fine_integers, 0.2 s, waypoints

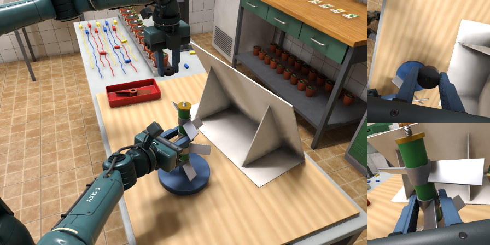R 561 191 169, 67 72 -18, 73 -68 0, 33. L 529 349 270, 0 0 -100, 90 43 0, 33. Camera 525 -356 656, 5 77 -63, 100 -6 0
56126,19138,16891,-19085,-8310,-15959,3280,52933,34859,26957,-16751,-26564,-21,3333

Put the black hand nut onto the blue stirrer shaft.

56137,19139,16868,-19091,-8307,-15944,35,53559,31869,28430,-16746,-26563,-8,37
